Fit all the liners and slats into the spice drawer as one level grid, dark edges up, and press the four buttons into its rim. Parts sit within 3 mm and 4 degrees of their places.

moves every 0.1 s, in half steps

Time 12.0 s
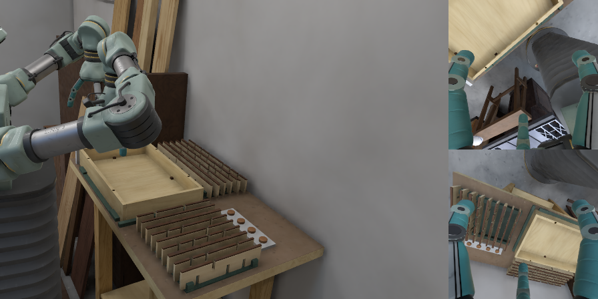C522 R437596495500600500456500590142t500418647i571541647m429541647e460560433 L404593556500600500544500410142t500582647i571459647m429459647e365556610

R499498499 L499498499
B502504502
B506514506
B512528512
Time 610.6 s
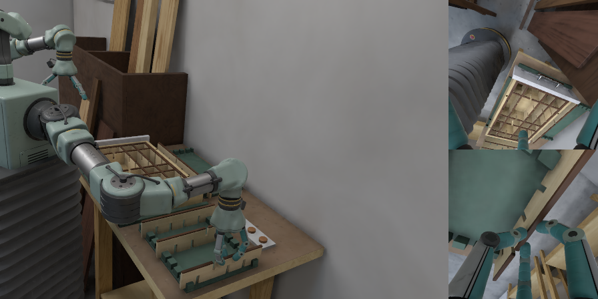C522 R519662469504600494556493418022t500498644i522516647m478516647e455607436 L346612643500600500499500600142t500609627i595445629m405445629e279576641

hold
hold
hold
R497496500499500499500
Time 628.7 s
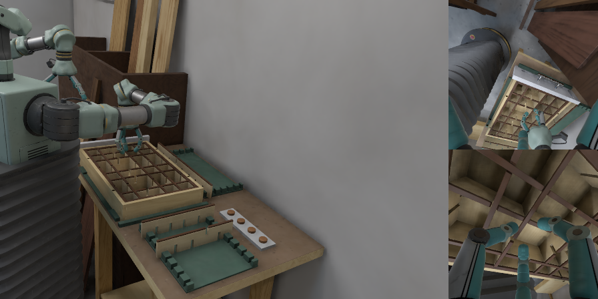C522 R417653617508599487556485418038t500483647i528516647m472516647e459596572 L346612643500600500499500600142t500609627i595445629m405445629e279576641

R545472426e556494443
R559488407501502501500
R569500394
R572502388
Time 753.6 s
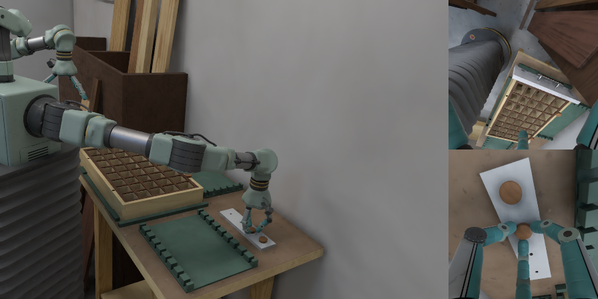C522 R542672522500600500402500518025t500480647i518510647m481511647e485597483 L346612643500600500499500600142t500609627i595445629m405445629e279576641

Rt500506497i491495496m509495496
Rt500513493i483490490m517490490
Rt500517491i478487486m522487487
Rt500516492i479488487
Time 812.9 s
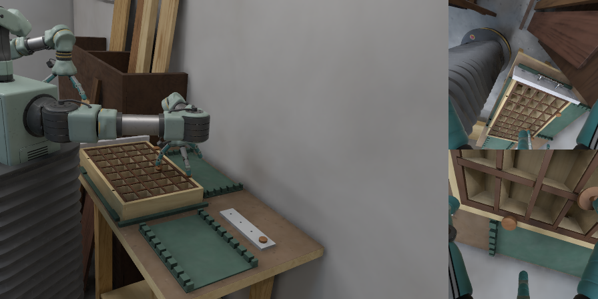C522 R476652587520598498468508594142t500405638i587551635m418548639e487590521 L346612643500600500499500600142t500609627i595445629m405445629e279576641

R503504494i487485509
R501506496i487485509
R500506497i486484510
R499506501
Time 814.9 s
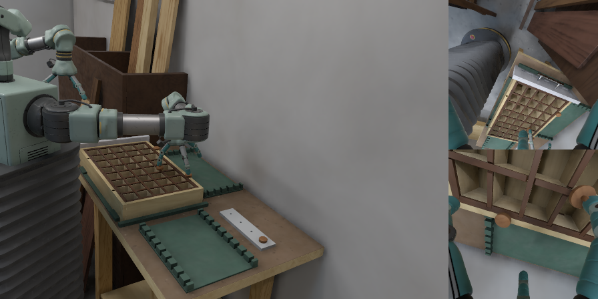C522 R476653590519598498468508594142t500405638i580545640m418548639e486590524 L346612643500600500499500600142t500609627i595445629m405445629e279576641

R506502489
R508502486i499498501
R508502483
R508500483i499496502
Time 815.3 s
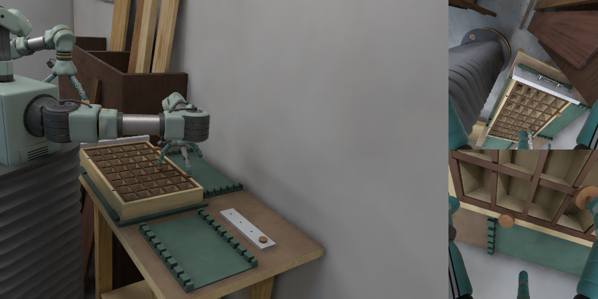C522 R477653589520598498468509594142t500405638i582549638m418548639e486590522 L346612643500600500499500600142t500609627i595445629m405445629e279576641

R508500483
R507502484i498493503
Ri496491504
R501504487i496490505
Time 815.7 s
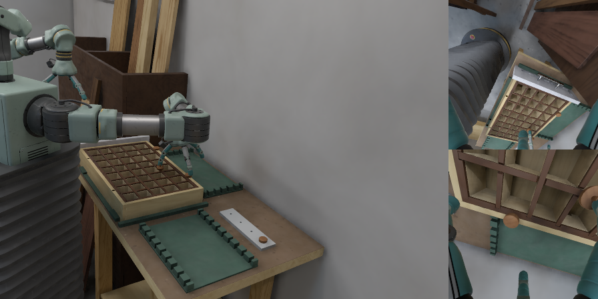C522 R478652587520598498469508595142t500405638i585553636m418548639e487590521 L346612643500600500499500600142t500609627i595445629m405445629e279576641

Ri495488506
R500498497500500500500i494487506
Ri493486507
Ri493486507
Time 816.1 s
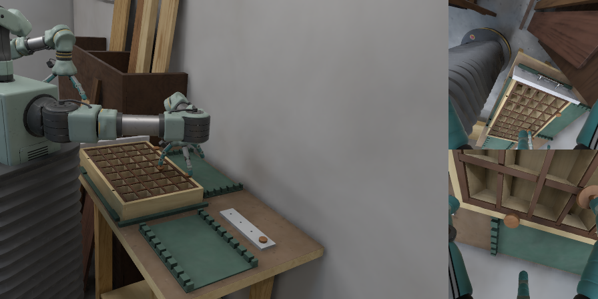C522 R478652587519598498470507595142t500405638i583548638m418548639e487590520 L346612643500600500499500600142t500609627i595445629m405445629e279576641

hold
hold
hold
Ri500494501
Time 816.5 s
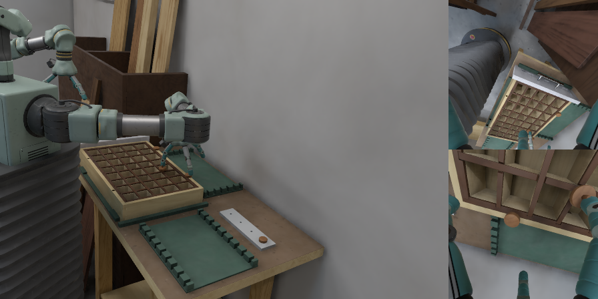C522 R479652587519598499470507595142t500405638i578544641m418548639e487590520 L346612643500600500499500600142t500609627i595445629m405445629e279576641

R496502496i501496500
Ri503497499
hold
Ri504498499
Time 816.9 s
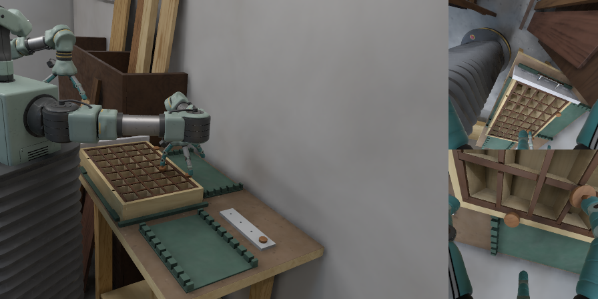C522 R479652587519598498470507595142t500405638i579544640m418548639e487590520 L346612643500600500499500600142t500609627i595445629m405445629e279576641

Ri504498499
Ri504499498
Ri504499498
Ri504499499
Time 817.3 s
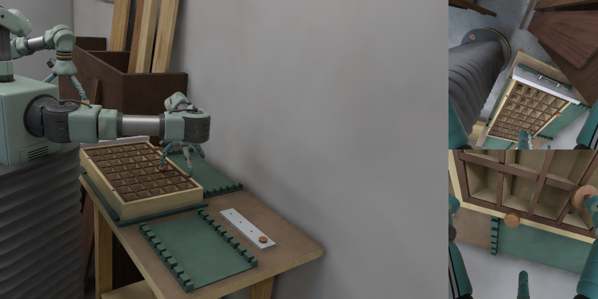C522 R479652587519598498470507595142t500405638i582546639m418548639e487590520 L346612643500600500499500600142t500609627i595445629m405445629e279576641

Ri503499499
hold
hold
Ri500498501
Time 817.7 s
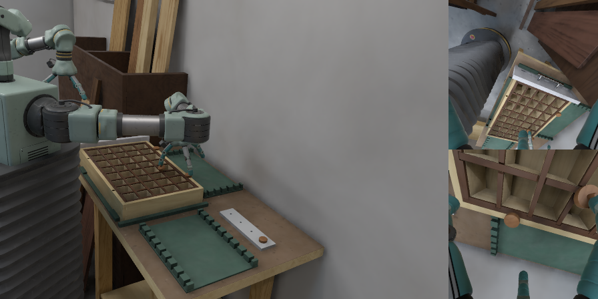C522 R479652587519598498469508595142t500405638i585548637m418548639e487590520 L346612643500600500499500600142t500609627i595445629m405445629e279576641

hold
Ri499497502
R500502497i498497502
R503502497i497497503
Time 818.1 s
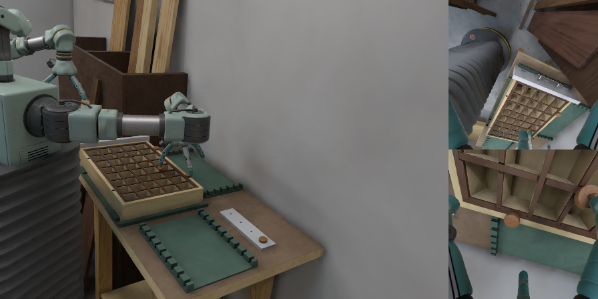C522 R479652587519598498469508595142t500405638i585548637m418548639e487590520 L346612643500600500499500600142t500609627i595445629m405445629e279576641

R507502499
R508500500i497497502
R507496501
R506490503i498497501
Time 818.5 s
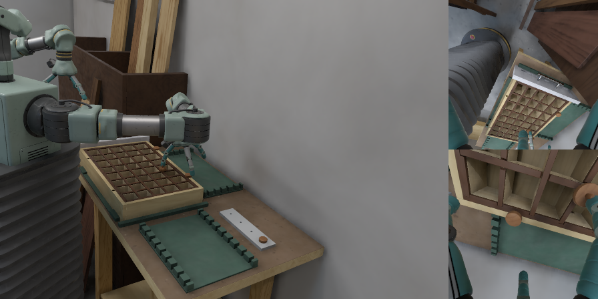C522 R480652587519598498469508595142t500405638i582547639m418548639e487590520 L346612643500600500499500600142t500609627i595445629m405445629e279576641

R503486506
R501484504i501501499
R500484503i501503499
R499484501
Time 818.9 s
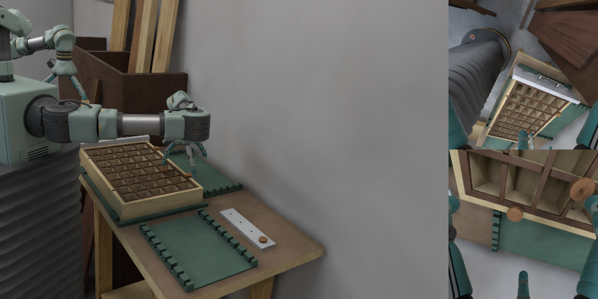C522 R481650588520598498469508595142t500405638i582546639m418548639e487589521 L346612643500600500499500600142t500609627i595445629m405445629e279576641

R497486500i501502499
R497488500
hold
hold
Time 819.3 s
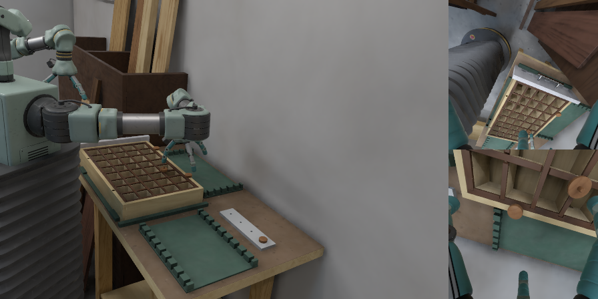C522 R481649589520598498469508595142t500405638i583548638m418548639e486588521 L346612643500600500499500600142t500609627i595445629m405445629e279576641

hold
R497490500500498503500
R494484500500494508500
R487474499500488514500
R480472497500482517500
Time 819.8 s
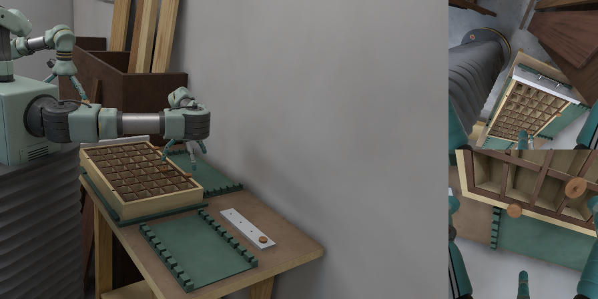C522 R480647589517598498467508594142t500405638i583548638m418548639e487587521 L346612643500600500499500600142t500609627i595445629m405445629e279576641

R473476499499474516500
R466484500496468513500
R460492500496464510500
R458496500497462508500
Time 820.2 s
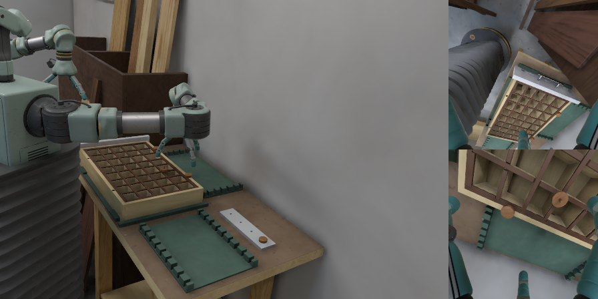C522 R475644589508600499450505586142t500405638i583548638m418548639e486586521 L346612643500600500499500600142t500609627i595445629m405445629e279576641

R459498499499462507500
R460498500500460506500
R462498499499460504500
R462498499500460506500
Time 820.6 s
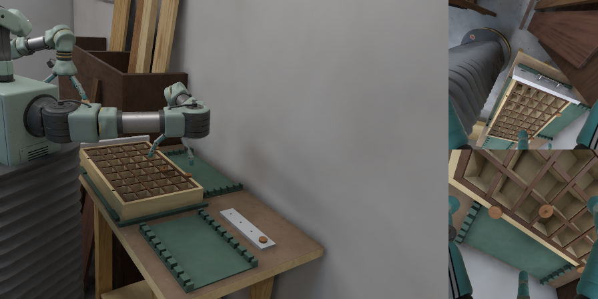C522 R468644589505600500431504572142t500405638i583548638m418548639e486586522 L346612643500600500499500600142t500609627i595445629m405445629e279576641

R462496499500460506500
R460496500500462506500
R462494499500464506500
R465494499500468503500
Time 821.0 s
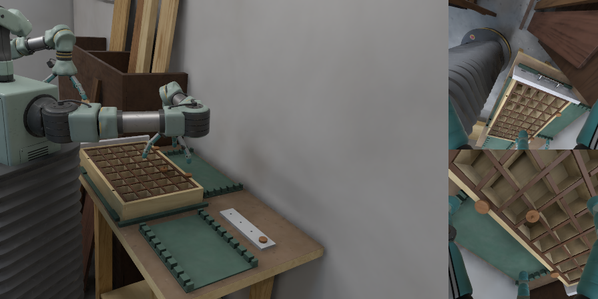C522 R462644589502600500416501555142t500405638i583548638m418548639e486586523 L346612643500600500499500600142t500609627i595445629m405445629e279576641

R475496497500474503500
R480498497500482503500
R487498496500490503500
hold
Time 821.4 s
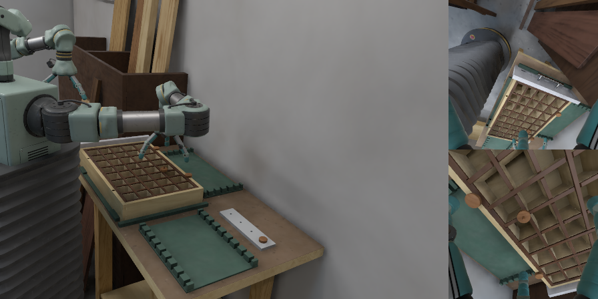C522 R458644589500600500410500544142t500405638i583548638m418548639e486586524 L346612643500600500499500600142t500609627i595445629m405445629e279576641

hold
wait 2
Rt500502502i498499502m501499501
Rt500506505i495497505m505497504
Rt500510507i491495507m509495507
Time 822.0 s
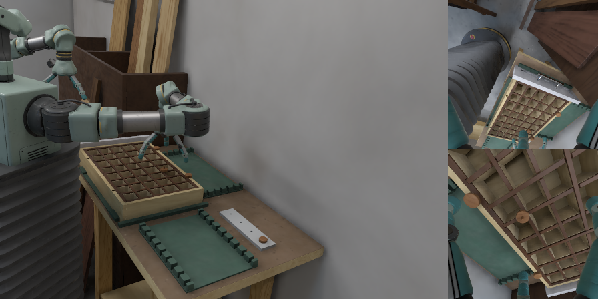C522 R458644589500600500410499544142t500406639i582548639m418548639e486586524 L346612643500600500499500600142t500609627i595445629m405445629e279576641

Rt500511507i490494507m510494507
Rt500508504
hold
hold
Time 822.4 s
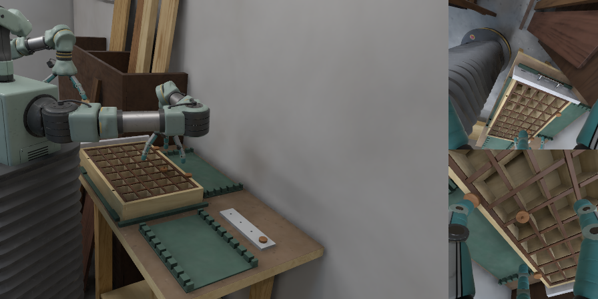C522 R458644589500600500410500544142t500418647i572541646m428542646e486586524 L346612643500600500499500600142t500609627i595445629m405445629e279576641

hold
R499498499t500504500i496497500m504497500
Rt500512500i489494500m511494500
R499500499i490494500m511494500
R499502499t500509500i490495500m510494500
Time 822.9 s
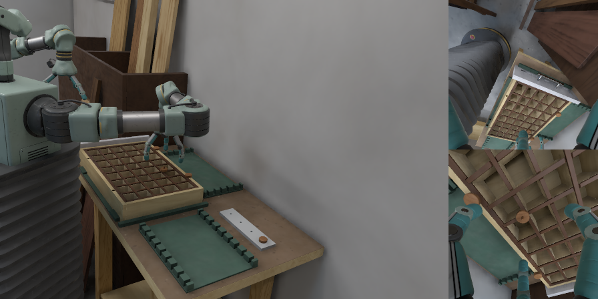C522 R458644589500600500410500544125t500430647i561535647m439535647e486586524 L346612643500600500499500600142t500609627i595445629m405445629e279576641

R499504499t500506500i490494500m510494500
R497504497t500506500i490494500m510494500
R497506497t500506500i490494500m510494500
R497506497t500506500i490494500m510494500
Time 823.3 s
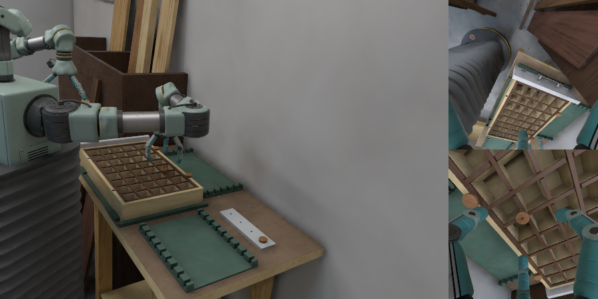C522 R458645589500600500410500544102t500437647i550529647m451528647e486586524 L346612643500600500499500600142t500609627i595445629m405445629e279576641

R497506497t500507500i490494500m510494500
R497506497t500508500i490494500m510494499
R497506497t500509500i490494496m510494495
R497506500t500509500i490494491m510494491
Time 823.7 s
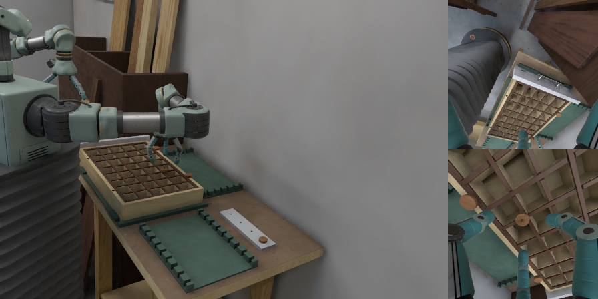C522 R458647589500600500410500544076t500447647i537521645m464521644e486587524 L346612643500600500499500600142t500609627i595445629m405445629e279576641

R497506500t500509500i489494487m512493488
R497504500t500510496i490494489m510494490
R499502499t500512492i490495494m509495495
R500500500t500512489i491495498m508495498
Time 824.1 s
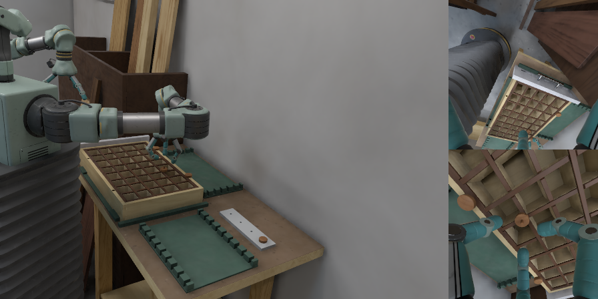C522 R458648589500600500410500544051t500459643i526515633m475514633e486588524 L346612643500600500499500600142t500609627i595445629m405445629e279576641

R500500500t500512489i489494499m511494499
Rt500510493i496497500m505497500
Rt500508497i496497500m505497500
Rt500506499i497498500
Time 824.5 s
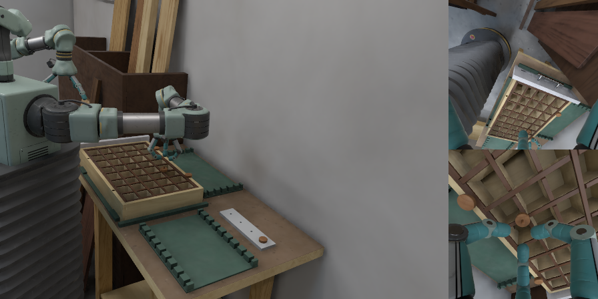C522 R458648589500600500410500544028t500473633i517510633m483509633e486588524 L346612643500600500499500600142t500609627i595445629m405445629e279576641

Rt500505500
Rt500504500
Rt500506500
Rt500506500
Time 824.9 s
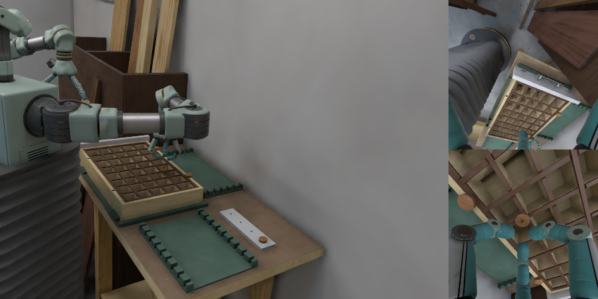C522 R458648589500600500410500544021t500480633i515508632m485509633e486588524 L346612643500600500499500600142t500609627i595445629m405445629e279576641

Rt500501499i499499499m502499499
Rt500503500i497499500m503498500
Rt500501499i499500499m502499499
R500500497t500503499i497498498m503498498
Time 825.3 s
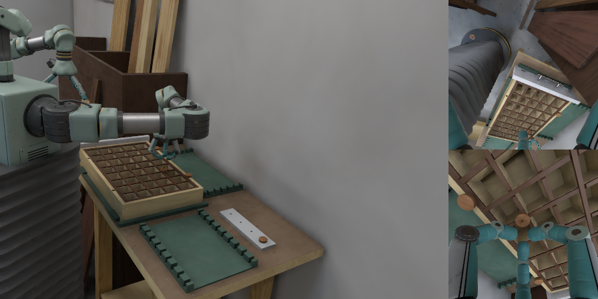C522 R458648589500600500410500544016t500483632i513508632m487507632e486588524 L346612643500600500499500600142t500609627i595445629m405445629e279576641

R500504497t500499500i500500501m501500500
R500508497t500502499i498498499m503499498
R499510496t500502501i500500501m500500501
R499510496t500501500i499499500m501499500
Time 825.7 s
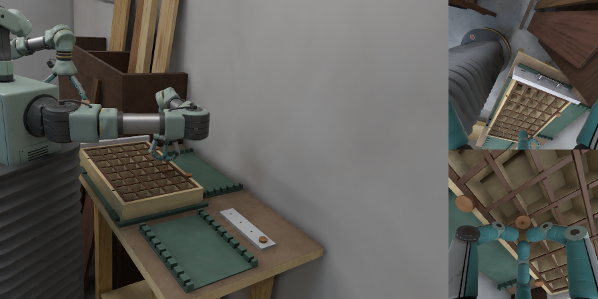C522 R458650589500600500410499544012t500484632i512507632m489507631e486589524 L346612643500600500499500600142t500609627i595445629m405445629e279576641

R497510497t500502499i496498498m503498498
R497510497t500501500i499500500m501500500
R499510499t500503499i497499499m502499499
R499510499500498497500t500501501i502501502m497501502
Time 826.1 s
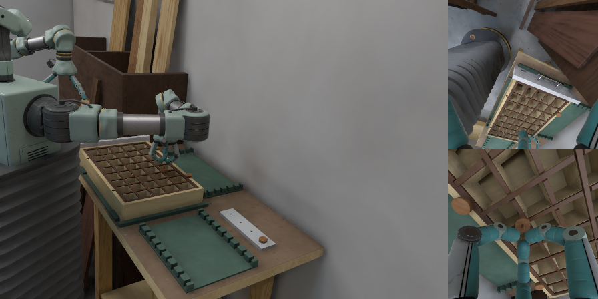C522 R458652589500600500410500544008t500486631i510506631m490506631e486590524 L346612643500600500499500600142t500609627i595445629m405445629e279576641

R499510499
R496508499
R497506497500500500500m499501501
R499504499
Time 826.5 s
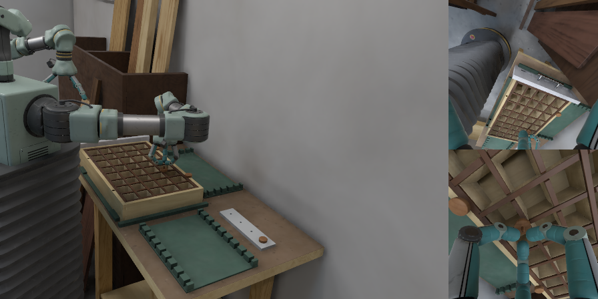C522 R458654589501600500410501543011t500486632i512507633m488507632e486591525 L346612643500600500499500600142t500609627i595445629m405445629e279576641

hold
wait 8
R497498497
R499500496
hold
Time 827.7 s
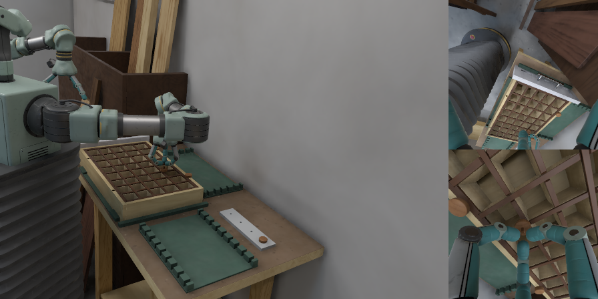C522 R458654589500600500410500543012t500486632i512507633m488507633e486591524 L346612643500600500499500600142t500609627i595445629m405445629e279576641

R500502497
R501502499
R501502499
R499502499
